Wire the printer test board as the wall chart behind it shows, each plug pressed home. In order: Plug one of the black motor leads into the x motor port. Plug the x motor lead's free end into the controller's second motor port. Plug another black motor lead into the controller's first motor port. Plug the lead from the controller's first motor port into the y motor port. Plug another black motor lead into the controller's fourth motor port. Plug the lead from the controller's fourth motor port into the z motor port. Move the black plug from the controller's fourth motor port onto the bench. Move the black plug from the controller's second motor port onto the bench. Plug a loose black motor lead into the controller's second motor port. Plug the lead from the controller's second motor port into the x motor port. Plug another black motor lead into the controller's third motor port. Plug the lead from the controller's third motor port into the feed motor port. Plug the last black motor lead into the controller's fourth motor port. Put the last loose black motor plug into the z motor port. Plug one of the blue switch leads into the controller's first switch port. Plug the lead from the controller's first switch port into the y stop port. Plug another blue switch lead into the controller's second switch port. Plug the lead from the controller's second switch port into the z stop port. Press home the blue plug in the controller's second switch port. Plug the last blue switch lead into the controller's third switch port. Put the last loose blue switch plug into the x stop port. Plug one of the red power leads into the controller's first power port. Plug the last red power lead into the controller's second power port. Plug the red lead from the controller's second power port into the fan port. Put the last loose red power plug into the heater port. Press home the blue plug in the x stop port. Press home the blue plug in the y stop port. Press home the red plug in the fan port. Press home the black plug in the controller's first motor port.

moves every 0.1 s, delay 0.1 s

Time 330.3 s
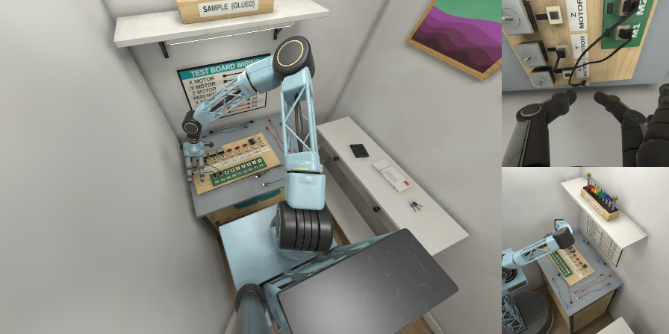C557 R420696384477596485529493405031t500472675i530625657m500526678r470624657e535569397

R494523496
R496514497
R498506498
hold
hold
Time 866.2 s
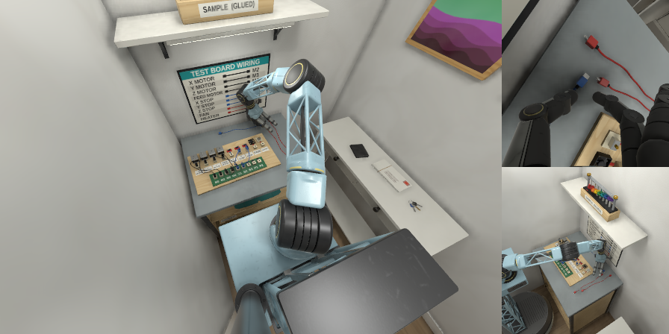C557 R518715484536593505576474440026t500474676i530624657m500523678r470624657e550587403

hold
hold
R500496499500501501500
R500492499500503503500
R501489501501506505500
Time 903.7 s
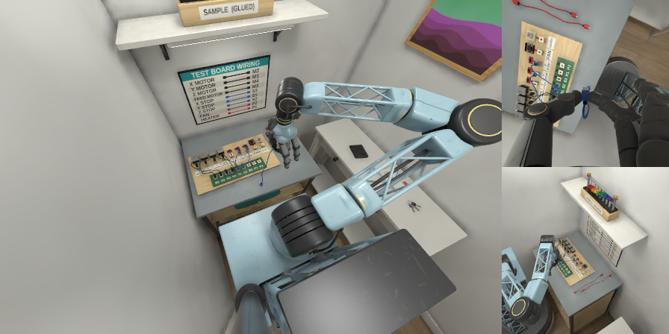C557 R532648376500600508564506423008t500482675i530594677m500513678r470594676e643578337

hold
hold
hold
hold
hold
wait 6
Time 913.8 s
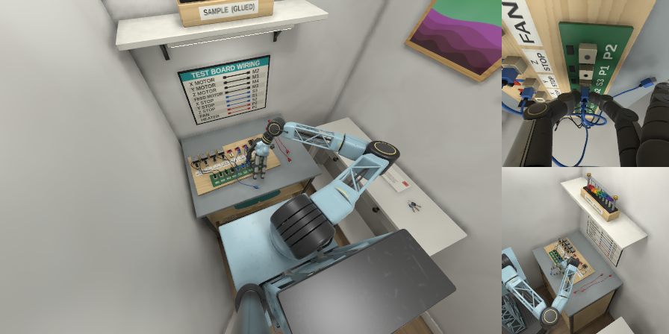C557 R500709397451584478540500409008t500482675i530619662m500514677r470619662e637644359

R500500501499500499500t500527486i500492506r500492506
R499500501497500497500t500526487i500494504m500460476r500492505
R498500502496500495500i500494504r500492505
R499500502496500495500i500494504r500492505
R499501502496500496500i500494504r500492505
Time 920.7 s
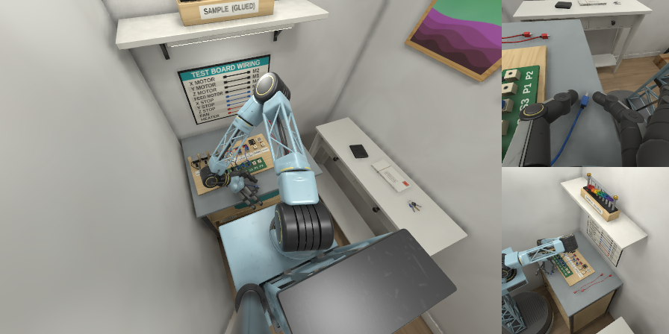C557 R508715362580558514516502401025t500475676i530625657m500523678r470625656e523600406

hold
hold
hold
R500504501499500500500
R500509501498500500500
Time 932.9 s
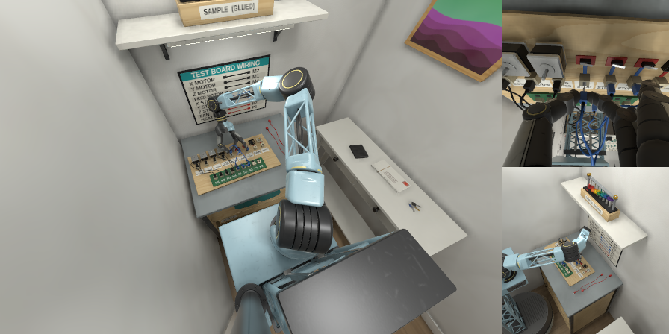C557 R470706419522584451592499540009t500480676i530604673m500512677r470594677e546596406

Rt500514495m500482492
R501500500t500515494m500479490
Rt500516494m500477489
Rt500517493m500475488
hold
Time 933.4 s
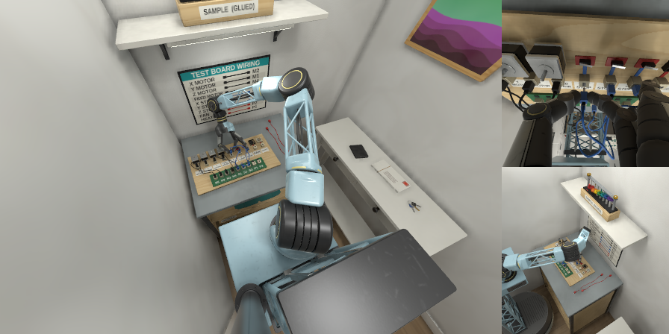C557 R470706419522584451592499540008t500481675i530604673m500512677r470594676e546595406

hold
hold
hold
hold
hold
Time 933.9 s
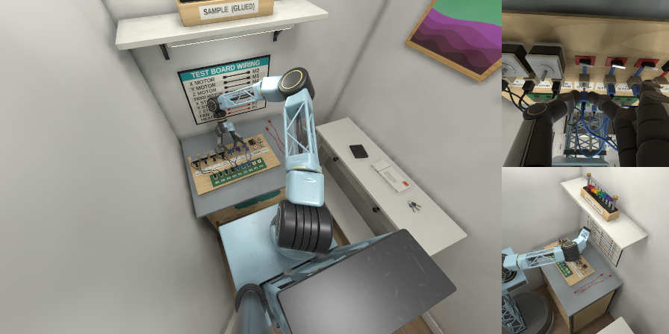C557 R470706419522584451592499540008t500481675i530604673m500512677r470594676e546595406

hold
hold
Rt500515494m500477489
Rt500510496m500484493r500499501
Rt500507498m500489496
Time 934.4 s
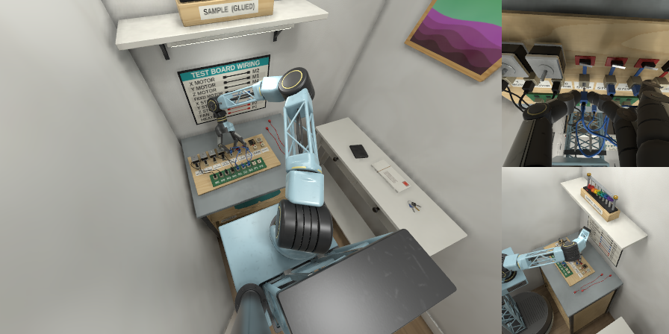C557 R470706419522584451592499540008t500481675i530605673m500512677r470594676e546595406

hold
hold
Rt500508497r500501500
R500502499501501501500
R501503499502501501500
R501504499
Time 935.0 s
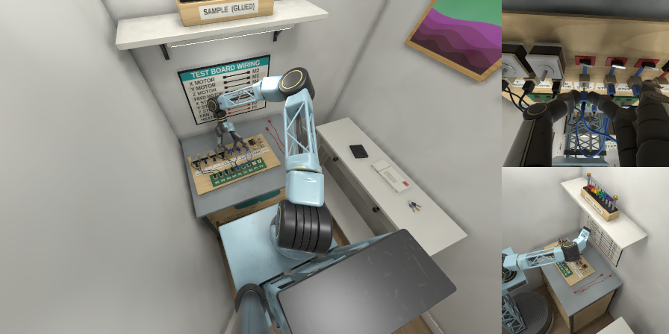C557 R470707419521585452592499539009t500480676i530605673m500513678r470595677e547595405

R500505499t500509497i500503498m500487494
R500505499t500511496m500484493
Rt500512496m500482492
R500502500t500514494m500479490
R499503500t500515494m500477489
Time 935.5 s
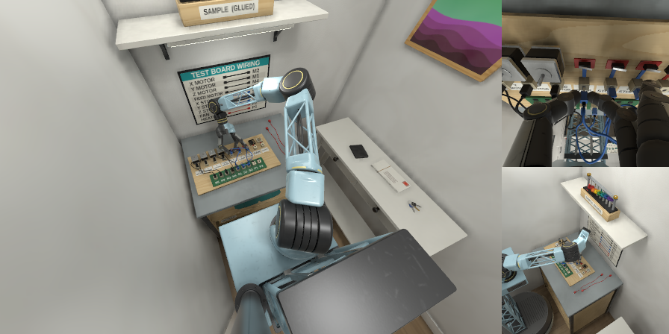C557 R470708419521585452592499539008t500481676i530605672m500512678r470595677e547596406

R500504500t500517493m500474487
R500504500
R500503500
R500503500
hold
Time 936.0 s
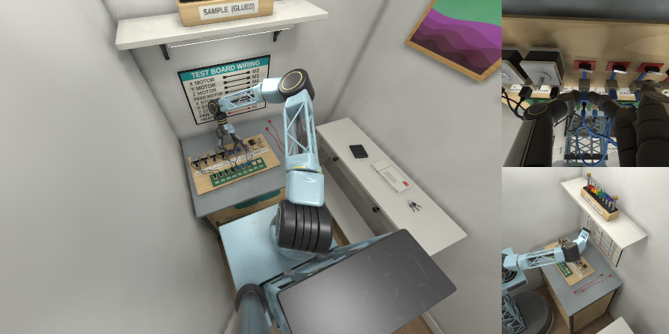C557 R470710419521585452592499539008t500481675i530605672m500512678r470595677e547597406

R500502499
hold
hold
R501503499
Ri500504497m500475487r500500499
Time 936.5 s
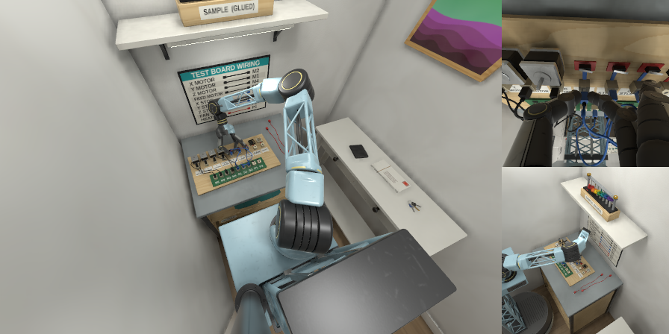C557 R470710419521585452592499539008t500481675i530605672m500512678r470595677e547597406

Rt500511495i500505496m500482491r500508496
Rt500503498i500514490m500497497r500520488
R501502499t500496500i500514490m500507500r500522486
Rt500495501i500519485m500508501r500521485
Ri500511491m500507501r500518486
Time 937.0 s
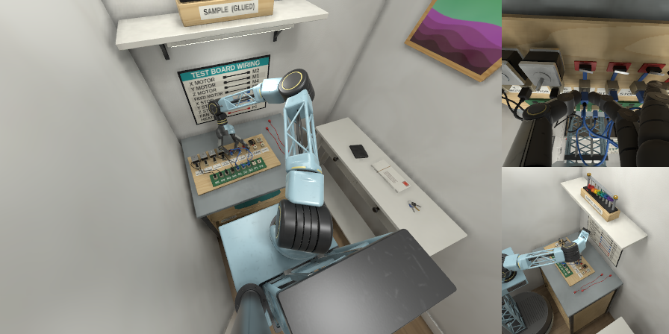C557 R470710418521585452592499539013t500480675i530616664m500516677r470613666e547597406

R500500500501500500500m500504501r500515487
Rt500499500m500502500r500511490
R500499500501499501500r500506494
R500498499501499502500r500497502
R500496498502499502500r500495505
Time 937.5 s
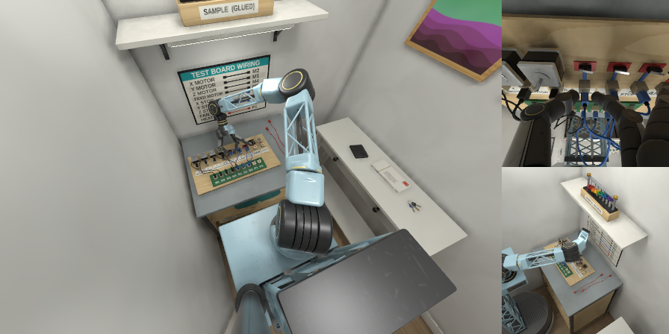C557 R470711418521586453592499539021t500477676i530625657m500521678r470631651e547596406

R500495497502499502500m500499500r500495505
R500495497m500499500
R500497498501500501500
hold
hold
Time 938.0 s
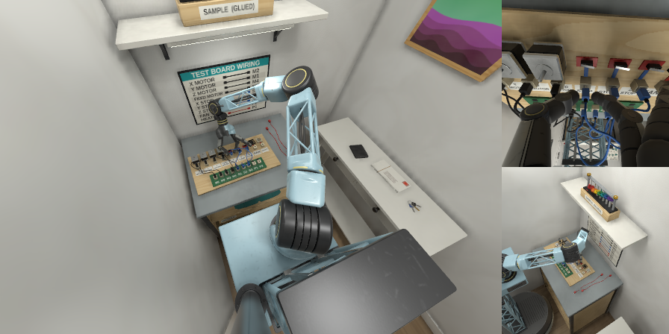C557 R470709417519588456592500540021t500477676i530625657m500521678r470625657e550593405

hold
R501501500
R501501500t500501500m500499500
R501501500t500504500m500496500
Rm500496500
Rt500504500m500496500
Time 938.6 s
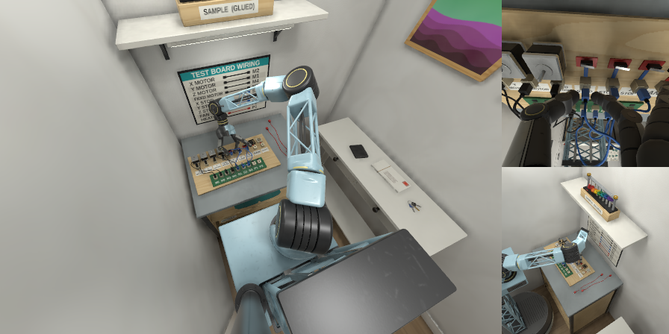C557 R470709417519588456592500540018t500478676i530625657m500519678r470625657e550594405

Rt500504500m500496500
Rt500504500m500496500
Rt500504498m500493497r500499501
Rt500514494i500497503m500477489r500495504
Rt500524488i500493506m500463479r500493506
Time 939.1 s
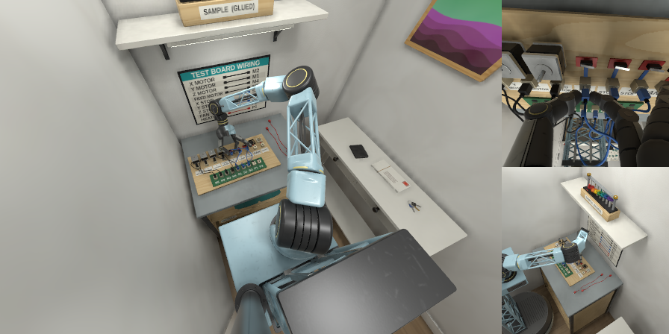C557 R470709417519588456592500540010t500482676i530625657m500515678r470624657e550594405

Rt500526486i500492507m500460476r500493506
Rt500527486i500492506m500460476r500492506
R499499500500500499500i500492506r500492506
R499500500500500498500t500526487i500492506r500492506
R499500500500500497500i500492505r500492505
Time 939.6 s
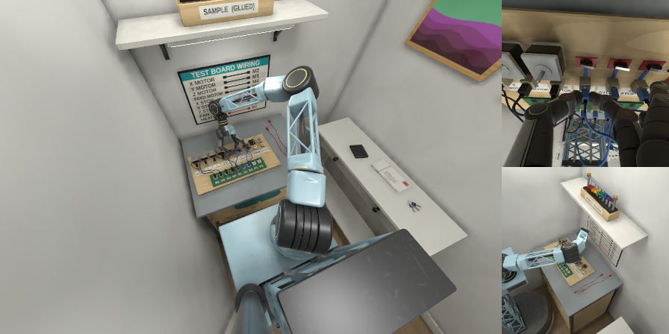C557 R470709417519588456592500540007t500484675i530614666m500514677r470613666e550594405

R498500500500500496500r500493504
R498501500500500495500
R498501500500500495500i500495503r500494503
R498502500i500494503r500494503
R499504500i500494503r500494503
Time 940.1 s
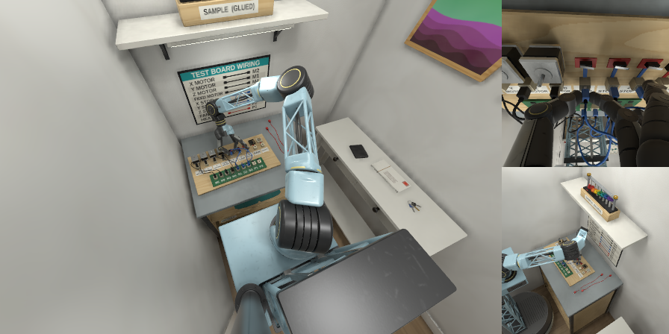C557 R470709417526586456591493540007t500484675i530604672m500514677r470602673e544594406

R500505500r500495502
R500507500i500496502r500495502
R500508500
R500508500500500500500
R500506500
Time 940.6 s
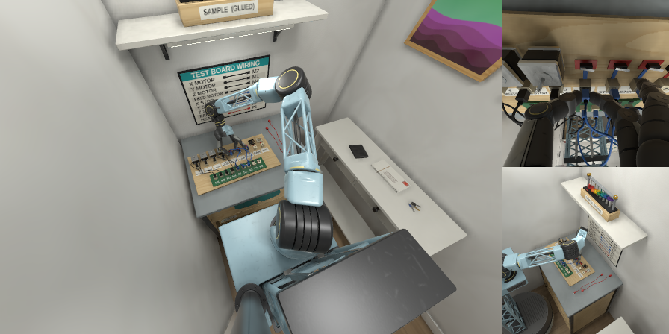C557 R470711417526586456591492540007t500484674i530597676m500514677r470596676e543595406

R500505500500500500500
R500504500
R500502500
R500500500
R500498500
hold
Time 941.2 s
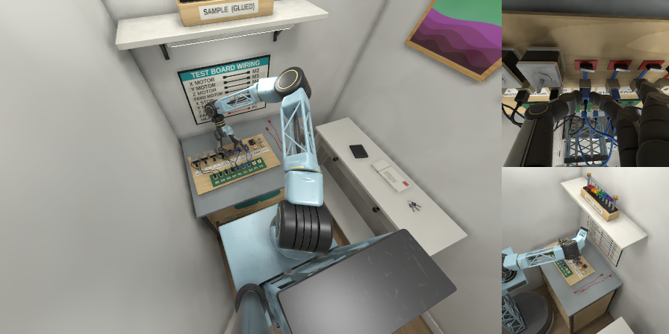C557 R470711417527586456591492540007t500484674i530596676m500514677r470595676e543595406

R500498500
hold
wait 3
R500497501
hold
hold
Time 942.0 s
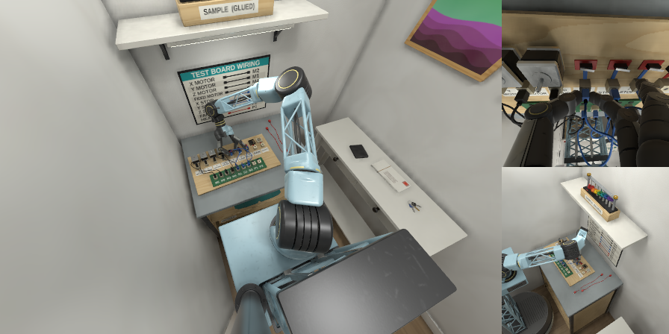C557 R470710417527586456591492540007t500484675i530596676m500514677r470595676e543595406

R500497500
hold
hold
R500500501
R500502501
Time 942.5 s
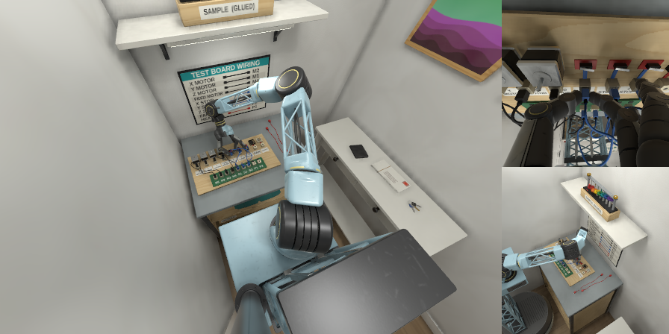C557 R470710417527586456591492540007t500484675i530596676m500514677r470595676e543595406

R500503501
R500504500
R500502500
R500500500i500499500
R500499500t500518491i500506496m500470484r500507496
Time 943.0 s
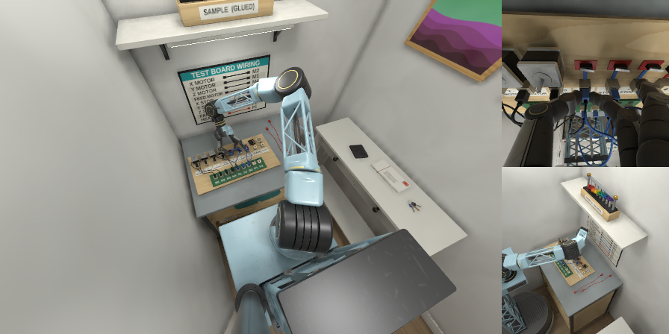C557 R470711417527586456591492540007t500484675i530596676m500514677r470595676e543595406

R500498499t500505498i500517490m500489495r500520489
Rt500495501i500522487m500504500r500522487
R500497500t500494501i500520486m500506501r500522485
R499494502t500494501i500513490m500506501r500515488
R498490504i500505495r500507494
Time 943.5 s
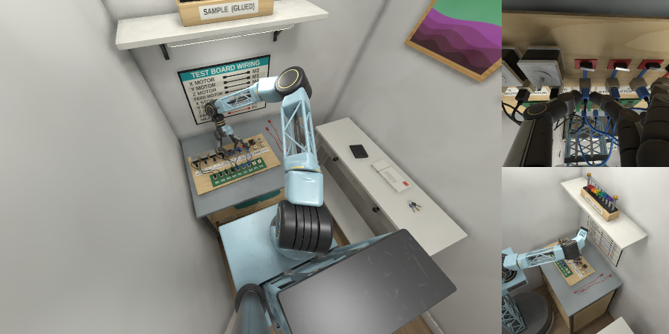C557 R470710417527586456591492540016t500479675i530620662m500519678r470621660e543594405

R496484505t500499500i500505496m500501500
R495478507t500498500m500501500
R495472509t500497500m500503500
R495470510
R495470509m500502500
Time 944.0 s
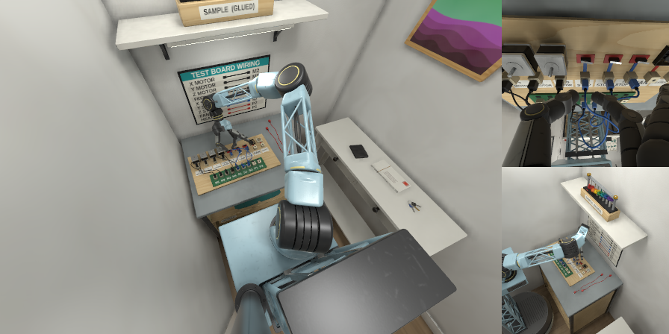C557 R468699421526586456591492540024t500475676i530625657m500522678r470623658e542589404

R496473507
R498481505
R498488503
R499494501
hold
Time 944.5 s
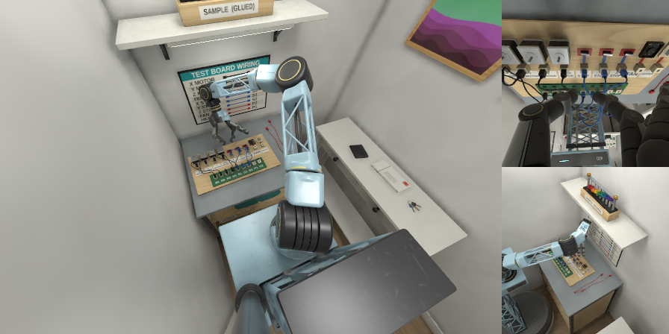C557 R466689424526586456591492540026t500474676i530625657m500524678r470623658e541585403

hold
hold
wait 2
R500502500
hold
hold
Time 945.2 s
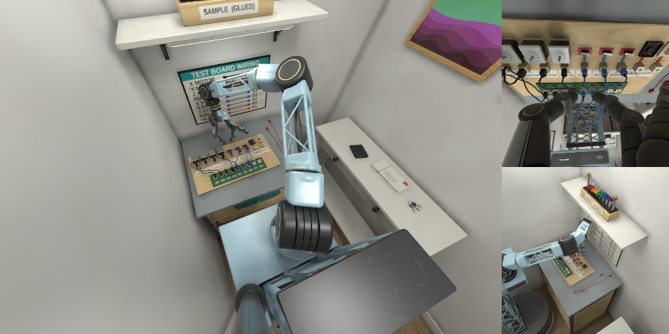C557 R466689424527586456591492540026t500474676i530625657m500524678r470623658e541585403

hold
R507495503502500501500m500499500
R516490507506499502500t500501500
R529484513511499504500
R537481517514499505500
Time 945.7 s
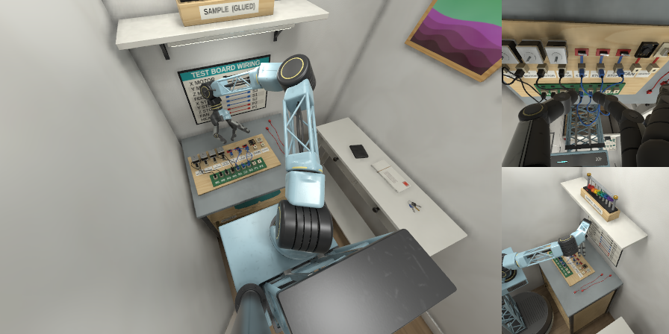C557 R470686426525588461591492540025t500474676i530625657m500523678r470623658e548578400

R541484520516499505500
R541489522516499506500e546472479
R540495523516499506500
R541499525516500506500
R541503526516500505500
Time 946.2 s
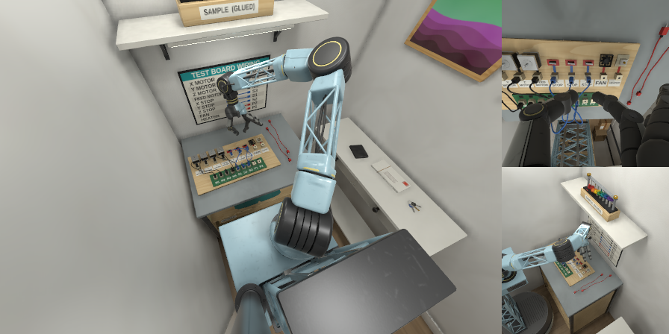C557 R489681437517597484591490540024t500475676i530625657m500523678r470623658e567567392

R540505528515499505500
R539507530515499505500
R538508530516499506500
R537508529516499506500
R537508529516499505500
